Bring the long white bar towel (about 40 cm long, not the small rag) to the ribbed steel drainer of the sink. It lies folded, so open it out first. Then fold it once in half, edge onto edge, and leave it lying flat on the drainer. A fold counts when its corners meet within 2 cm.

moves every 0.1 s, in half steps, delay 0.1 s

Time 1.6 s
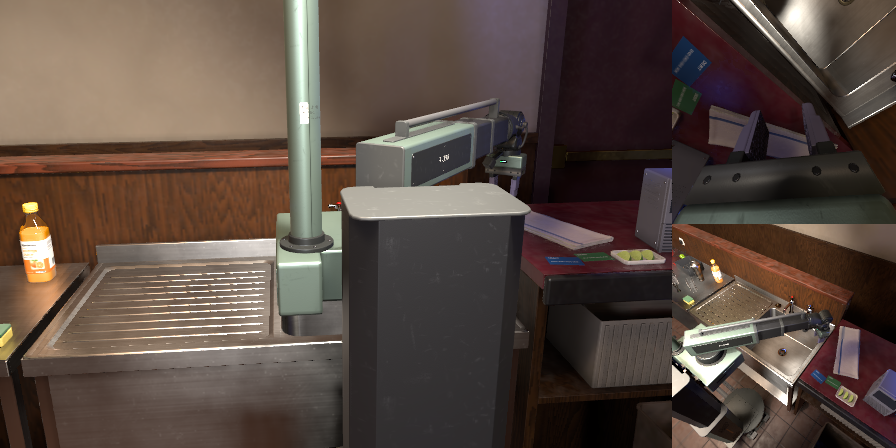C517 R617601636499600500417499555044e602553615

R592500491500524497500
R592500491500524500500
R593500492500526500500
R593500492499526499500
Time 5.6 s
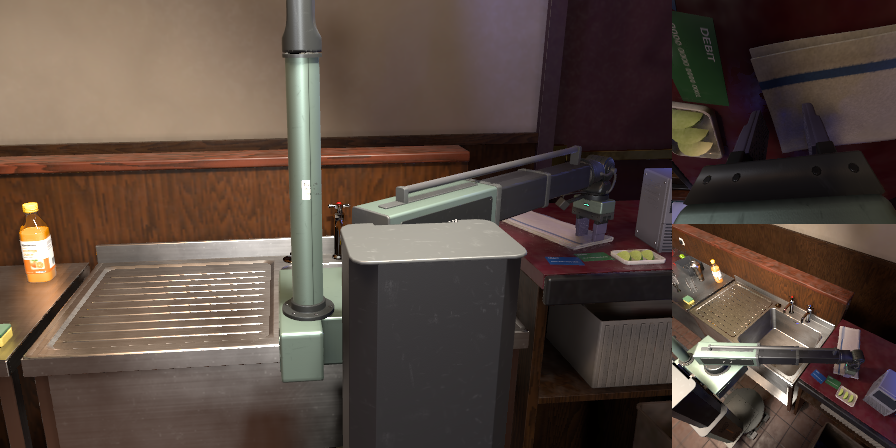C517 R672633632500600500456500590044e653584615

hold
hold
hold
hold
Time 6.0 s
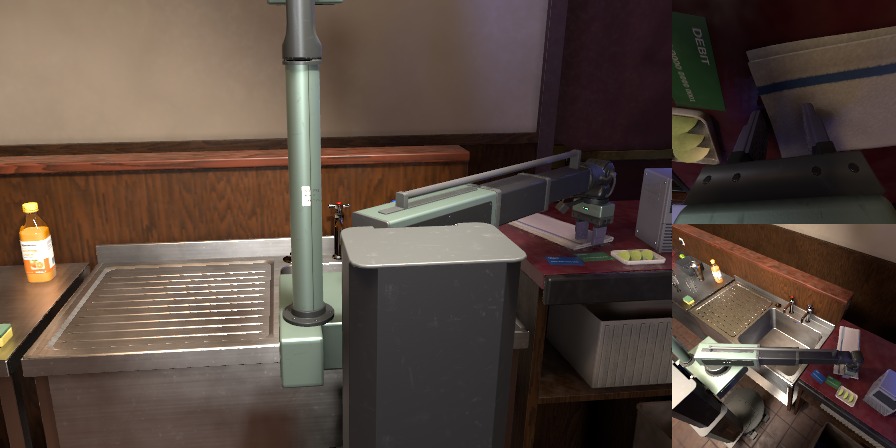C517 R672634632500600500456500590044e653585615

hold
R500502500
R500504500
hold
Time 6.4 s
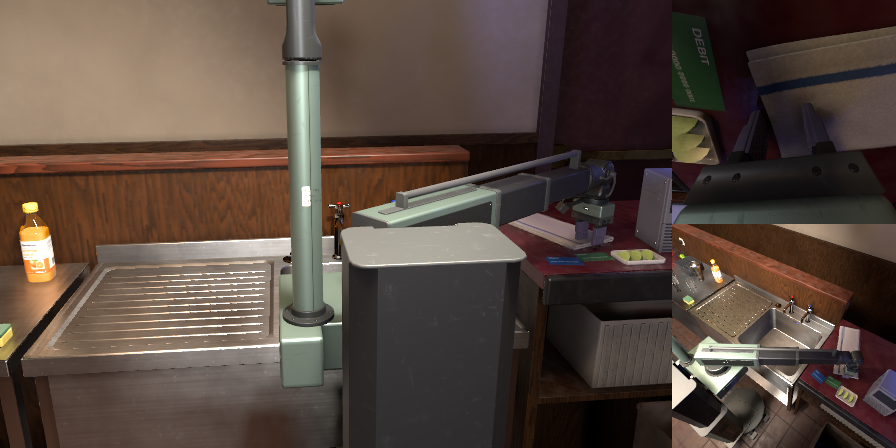C517 R672634632500600501456500590044e653585615

hold
hold
hold
R500502500
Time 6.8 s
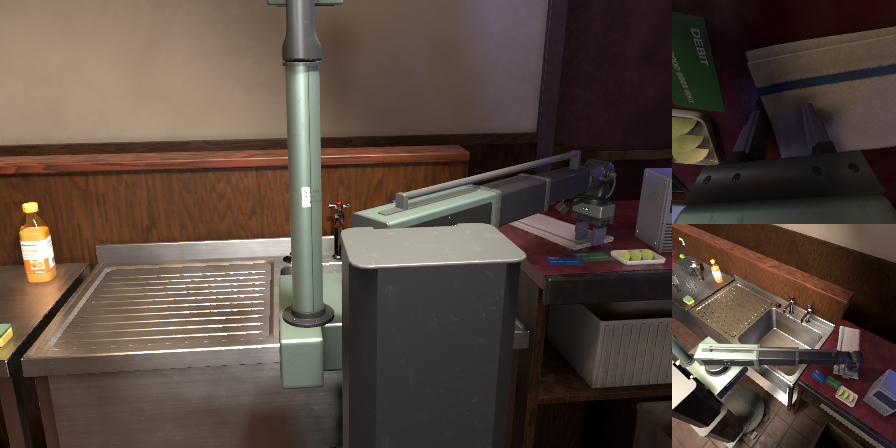C517 R672634632500600501456499590044e653585615

R500504500
hold
hold
R500502500497500500491
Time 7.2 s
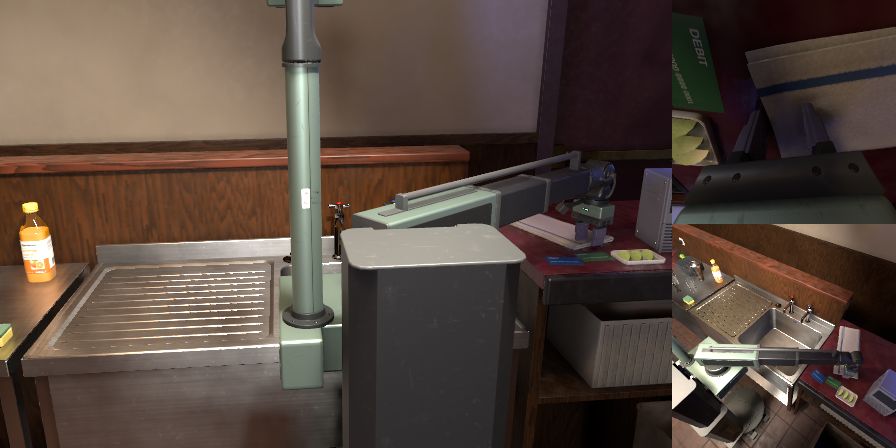C517 R672634632500600501457499590044e653586615

hold
hold
hold
hold
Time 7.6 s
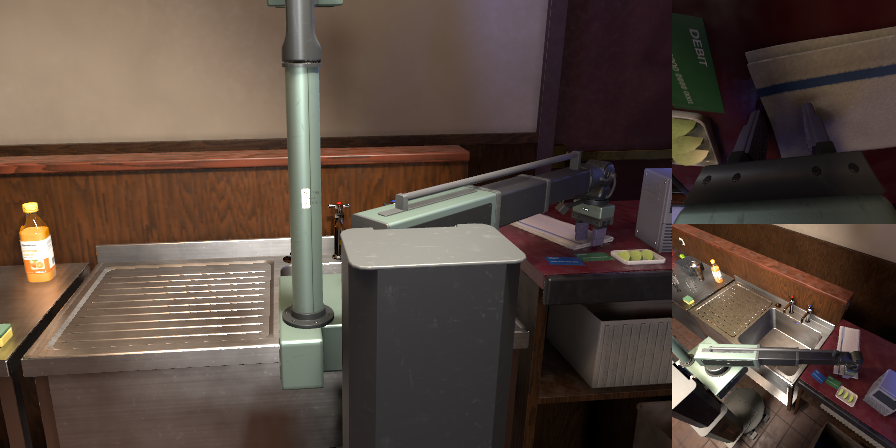C517 R672634632500600501457499590040e653586615

hold
R501502499499500499490
hold
R503502500497500500490
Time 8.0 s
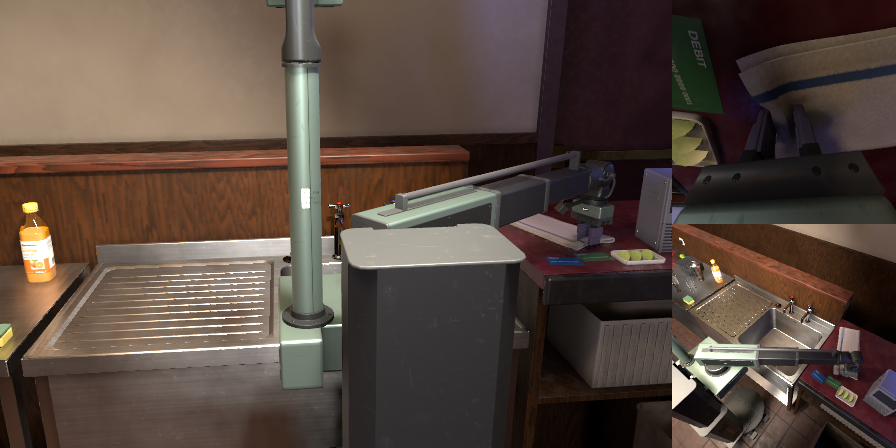C517 R672634632500600502457499590025e653586615

R503502500497500500490
R501502499497500500492
hold
hold
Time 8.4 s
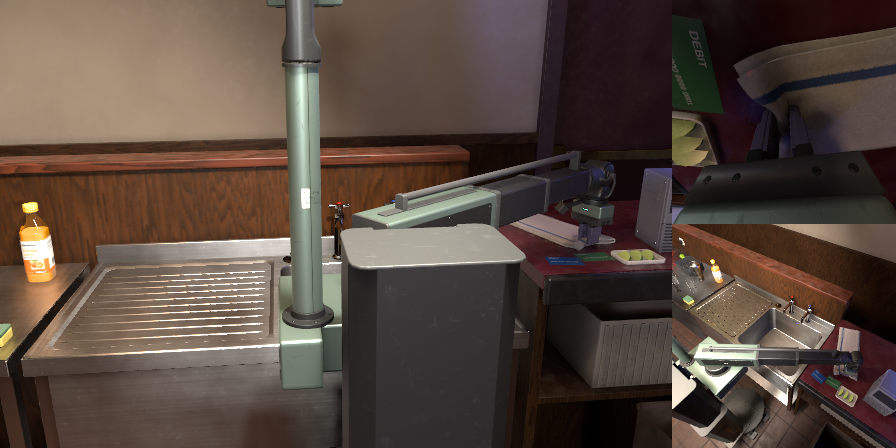C517 R672634632500600501457499590015e653586615

hold
R503502500499500499495
R503502500499500499495
R503502500499500499495
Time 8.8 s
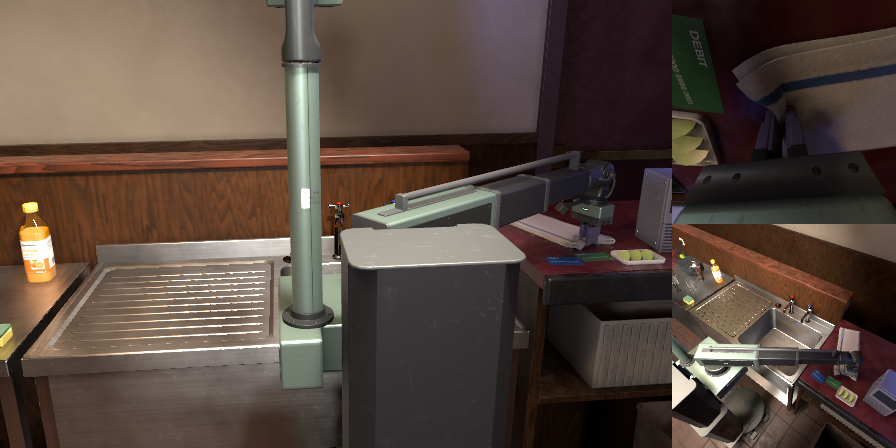C517 R672634632500600501457499590009e653586615

R503502500497500500495
hold
hold
R503502500500500500500
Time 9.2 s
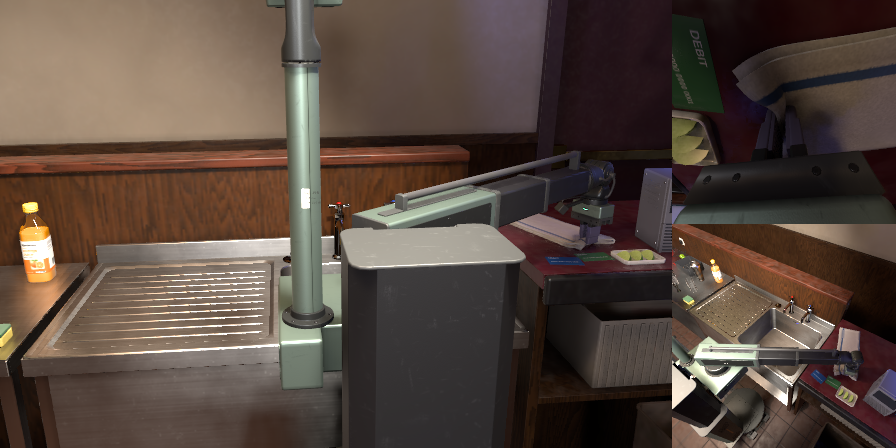C517 R672634632500600500457500590008e653586616

hold
hold
R500502503506502503500
R497502506513504506500
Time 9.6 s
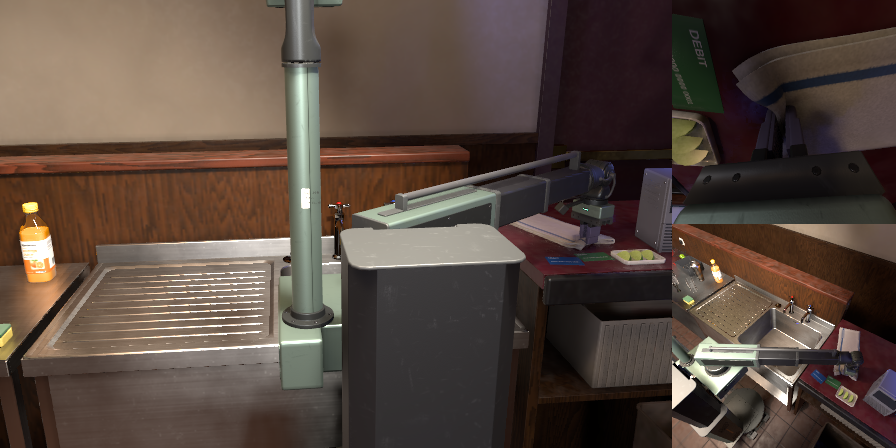C517 R672634632499600503457497590008e653586615

R495498512520504510500
R490494518529506513500
R488490519533508514500
R490484518533508514500
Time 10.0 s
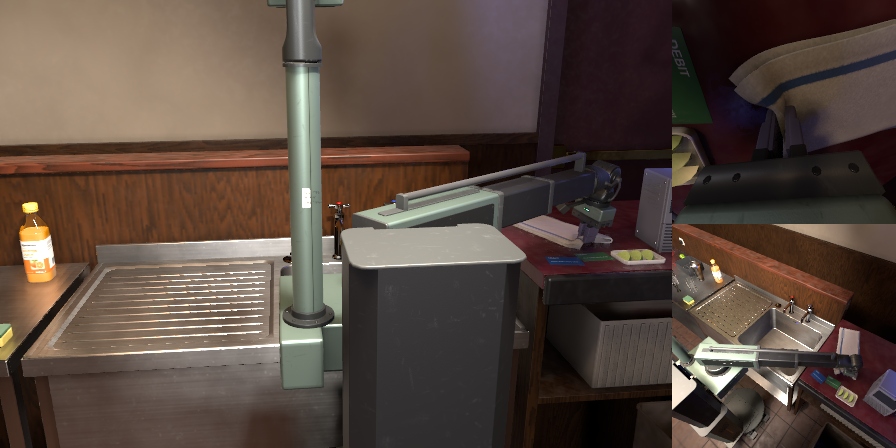C517 R670633635491597522462476589008e654586609

R491480516533508514500
R491476516535508515500
R490472515536506514500
R490470515535506512500
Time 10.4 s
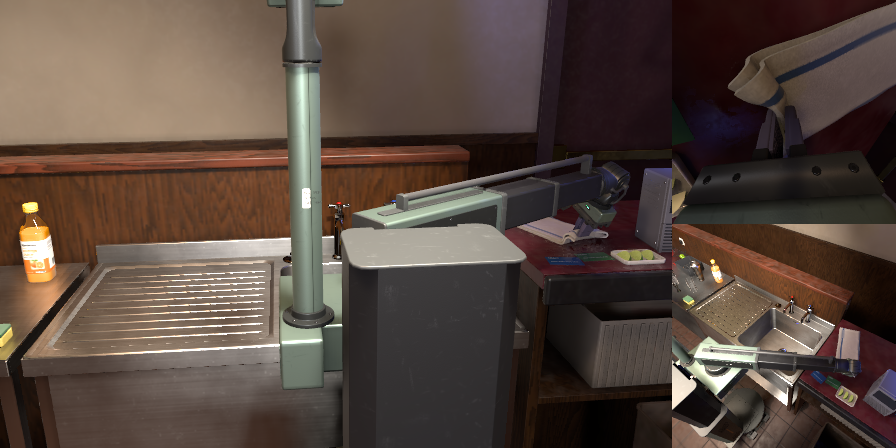C517 R668628639484587547471451582007e656586601

R491466516533508511500
R491462516535508509500
R490458515536508511500
R490454515536508511500
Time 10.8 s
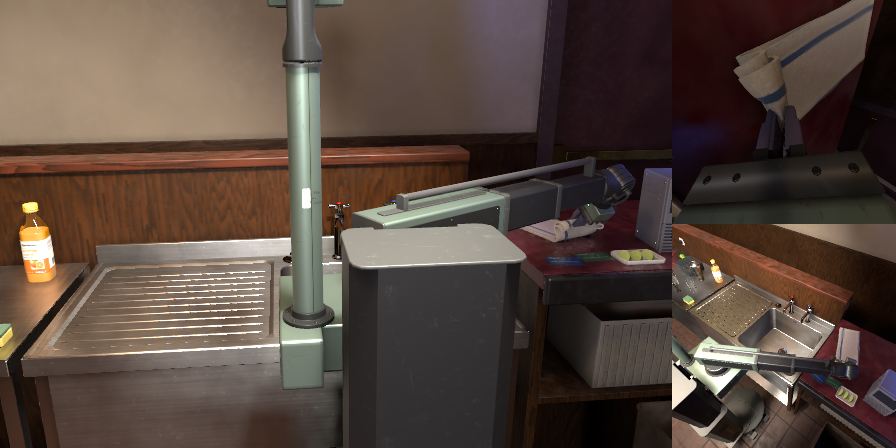C517 R666622642481573565479432570007e655586597

R491452516536506511500
R490450518536506508500
R490448518536508508500
R490444518536508508500
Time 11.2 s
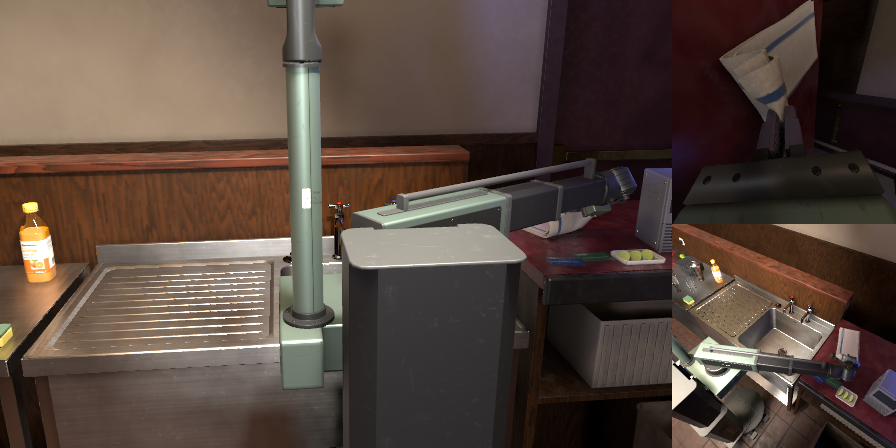C517 R664610646481550585488413548007e652586591

R491442516536508508500
R490440515536506508500
R488438516537506506500
R490438518537508506500
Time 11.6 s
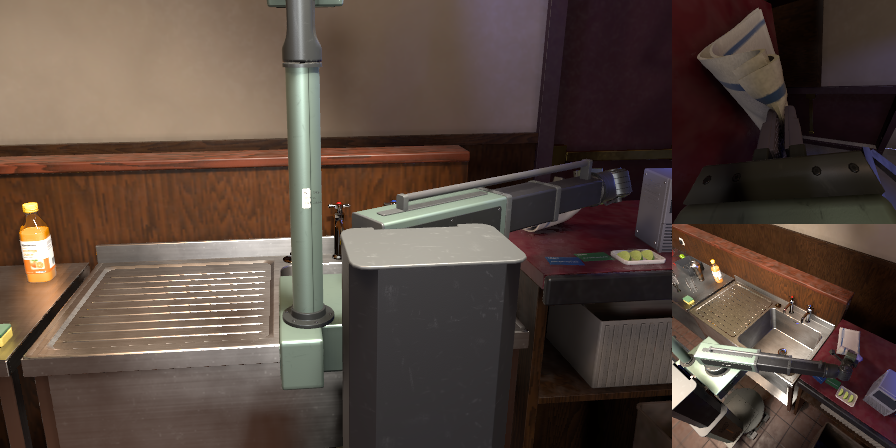C517 R661598649484525596495403524006e649586589

R490436518537508506500
R490436518539508505500
R490436515537508504500
R485436514537506504500
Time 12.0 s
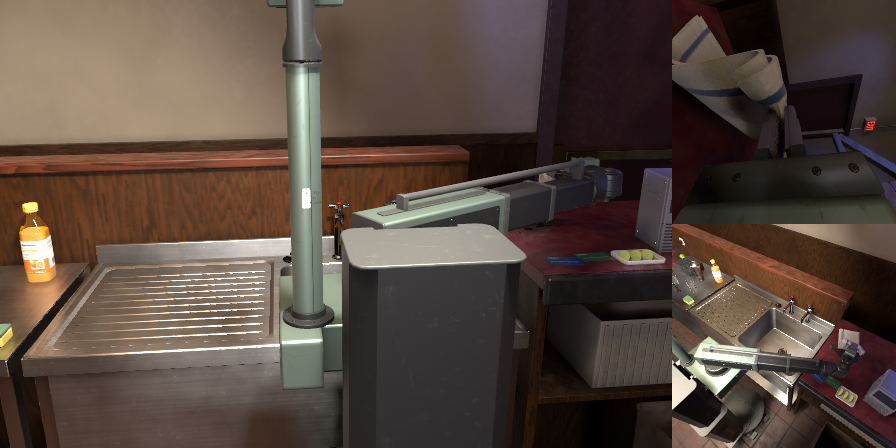C517 R659585653489498599500400498006e644586590

R464436511539504505500
R440436508539502505500
R422436503540502503500
R418438502538500502500
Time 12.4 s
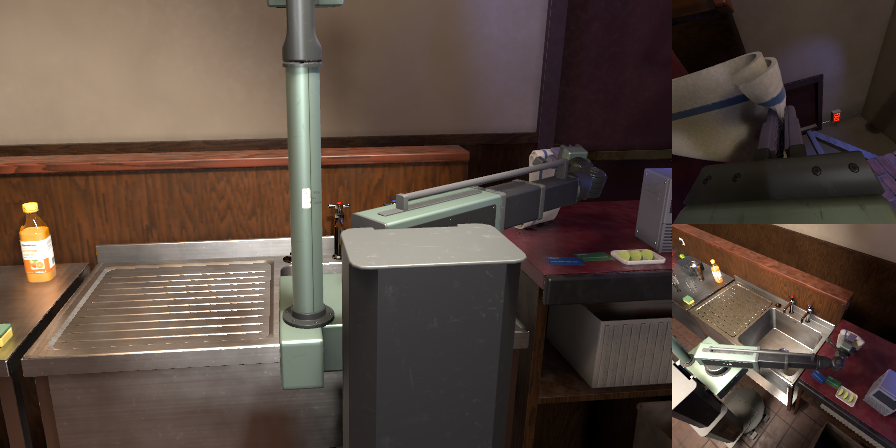C517 R648572654492471595502404471006e632586592

R416440500537500504500
R415446499533500502500
R406466497520500502500
R401486494
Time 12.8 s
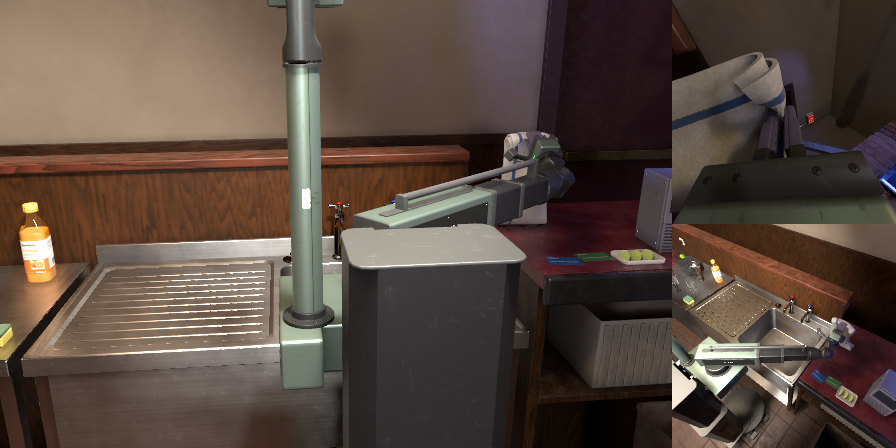C517 R629562654493452587504412452006e614586594

R399494493
R402496493503498500500
R403498494
R403498494
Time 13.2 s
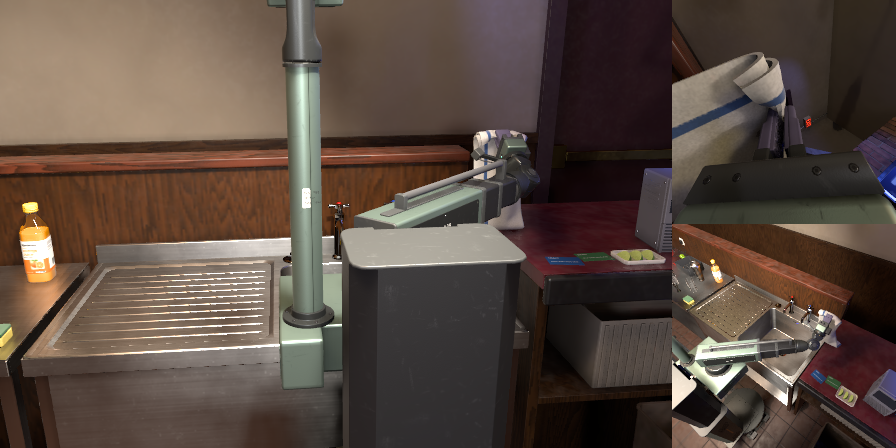C517 R607562653493451587504413451006e594586591

R402498493
R405500493
R423500496
R446498497
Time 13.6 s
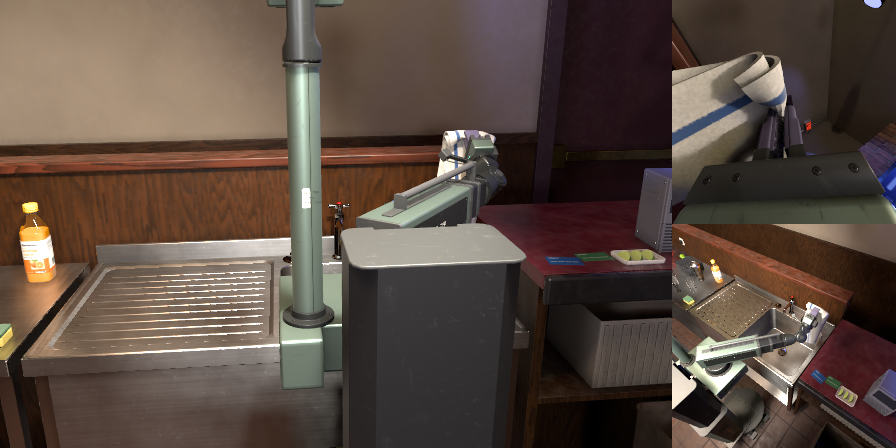C517 R586562651493451587504413451006e577586588

R473498497
R493500499
hold
hold
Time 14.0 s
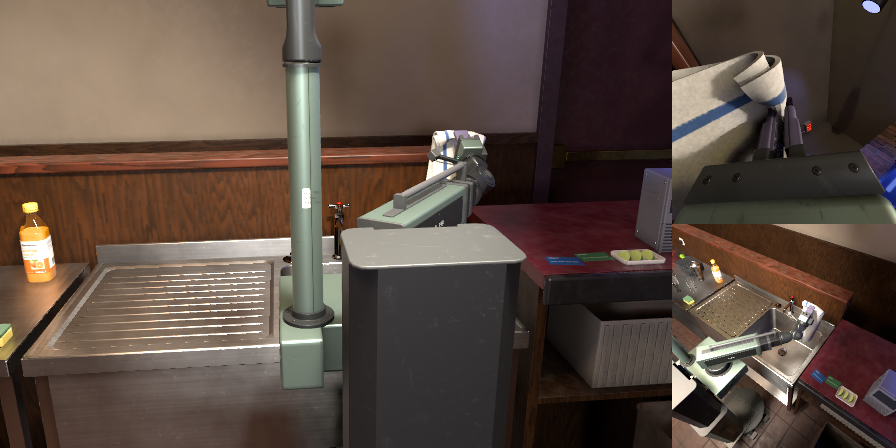C517 R583562651492451587504413451006e574586588

hold
hold
R500498500
B500503500
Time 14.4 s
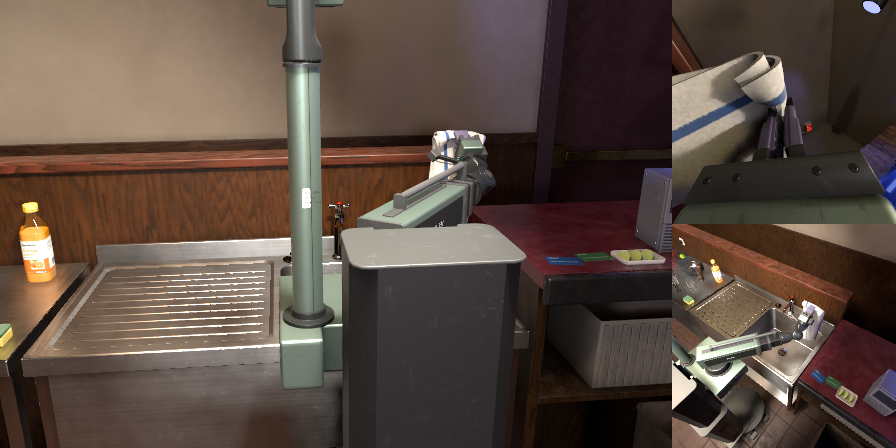C517 R583562651492451587504413451006e574586588

B500509500
B500515500
B500520500
B500524500
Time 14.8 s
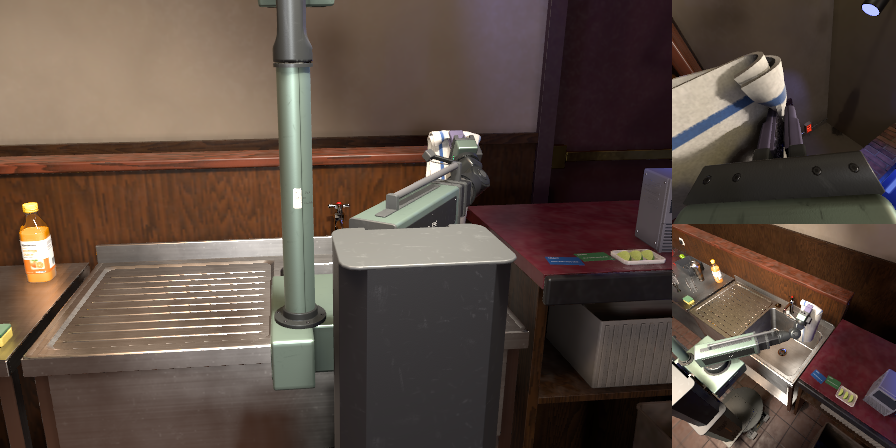C517 R577562651492451587504413451006e568586587

B500529500
B500535500
B500539500
B500543499
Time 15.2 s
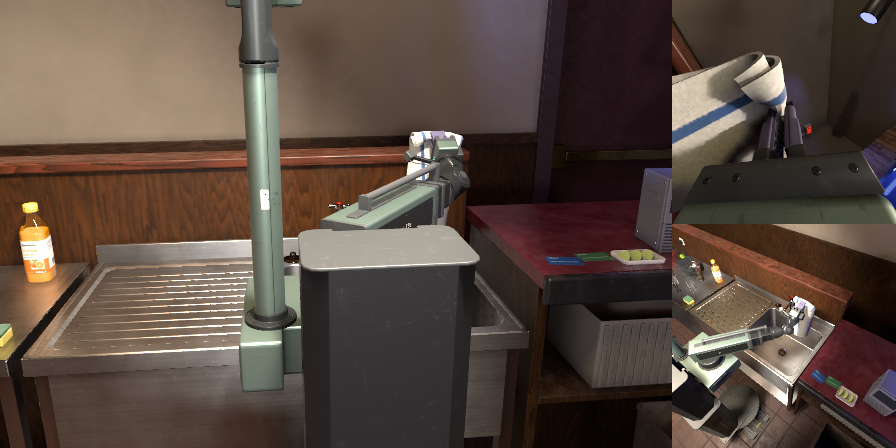C517 R562562649492451587504413451006e553586586

B500547499
B500552500
B500555500
B500558500
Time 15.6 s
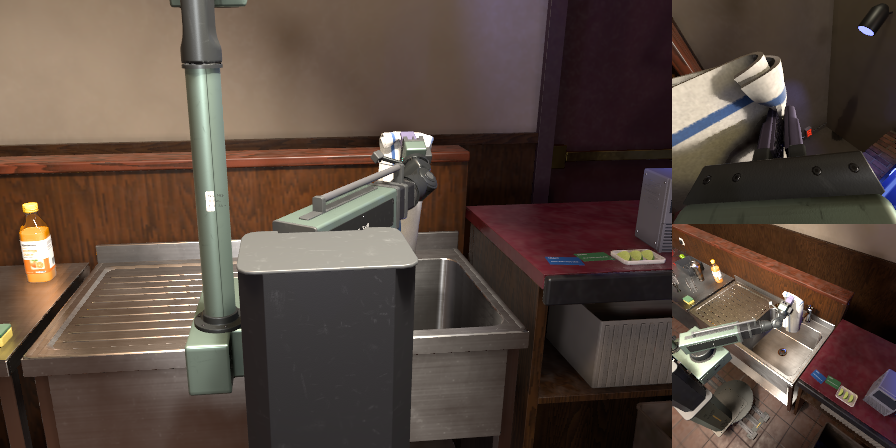C517 R540562647492451587504413451006e530586584

B500561500
B500564500
B500567499
B500569499
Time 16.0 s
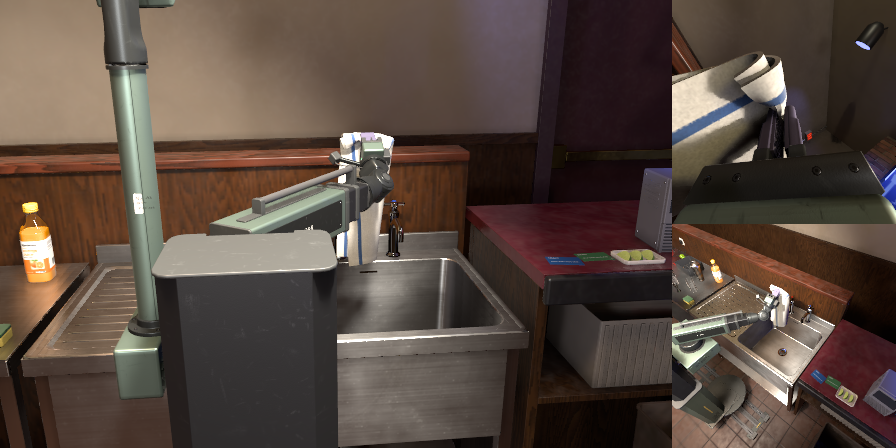C517 R512562645492451587504413451006e502586581

B500570500
B499571500
B499571500
B500572499
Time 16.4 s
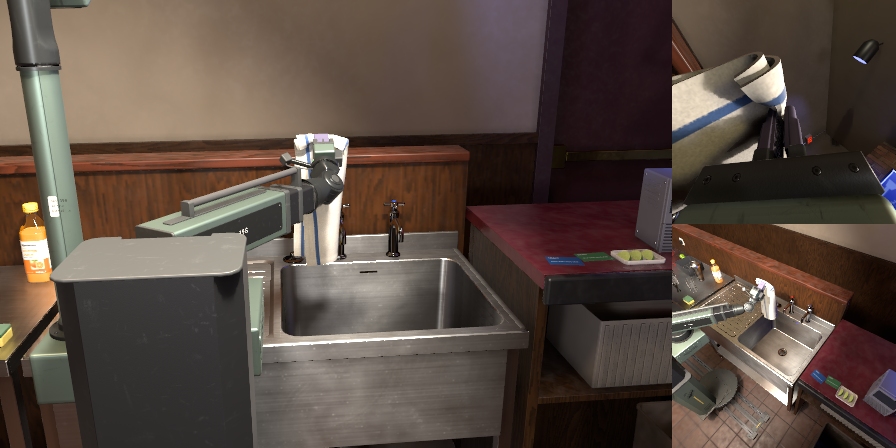C517 R480562642492450587504413451006e471586578

B500573499
B500572500
B500571500
B500570500
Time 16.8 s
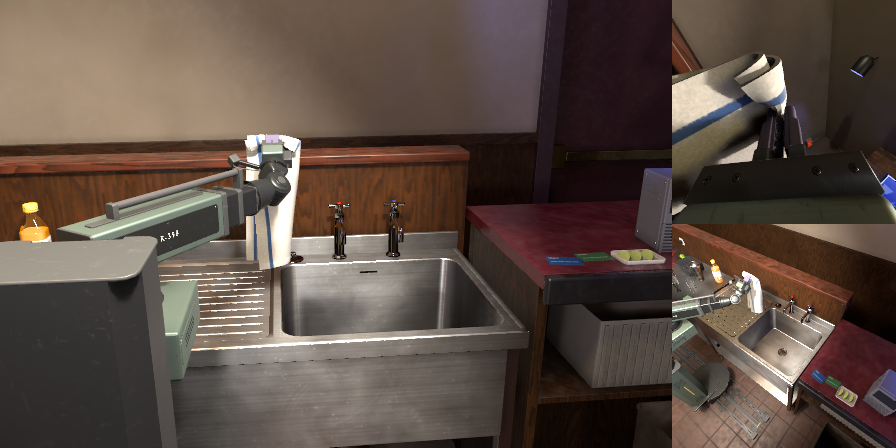C517 R448562639493451587504413451006e439586576

B499569500
B499566499
B500564499
B500561500
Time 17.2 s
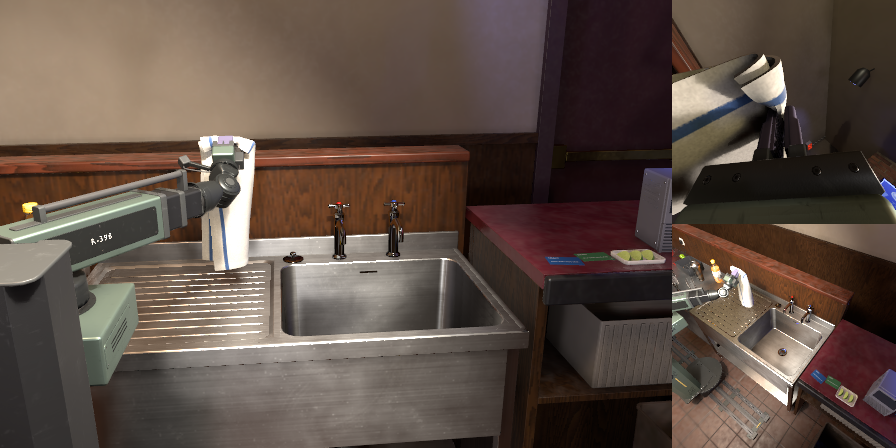C517 R418562636493451587504413451006e409586573

B500559500
B500555500
B499551500
B499547500
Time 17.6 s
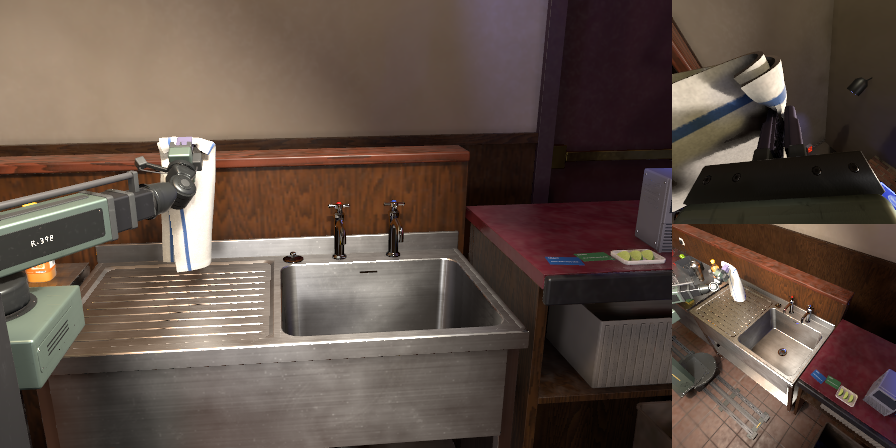C517 R393562634493451587504413451006e384586571

B500544499
B500539499
B500534500
B500529500
